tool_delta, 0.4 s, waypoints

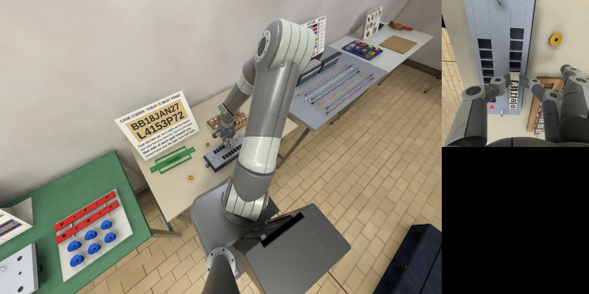R 33 785 529, -1 100 1, -60 -1 80, 12, tips 0 -19 175, 30 98 176, 0 16 177, -30 96 176. Base. Camera 872, 0 85 53, 100 0 0

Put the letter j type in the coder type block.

R499502505499500501488t500507497i500500500m500489495r500500500
